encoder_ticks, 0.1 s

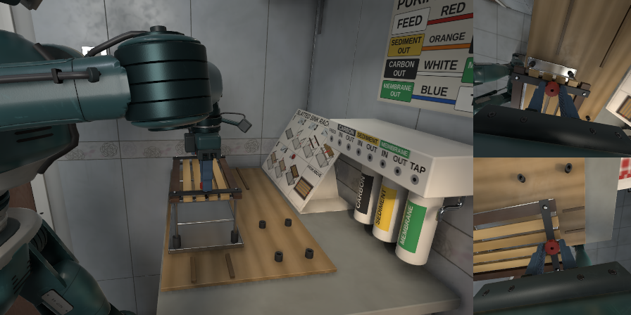R joints 97 4 -96 91 -84 84 -101, 397 70 179, 0 0 -100, 14 -99 0, 27. L joints 76 75 -73 120 89 -95 141, 375 330 178, 0 0 -100, 99 12 0, 26. Torso joints 403. Base. Camera 398 -526 432, 11 95 -31, 99 -10 3
3149,2088,959,3081,1098,3009,895,27,2912,2902,1222,3412,3056,965,3650,26,403,0,0,2048

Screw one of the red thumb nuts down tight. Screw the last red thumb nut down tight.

3150,2088,958,3081,1098,3008,917,0,2912,2902,1222,3412,3056,965,3633,0,403,0,0,2048
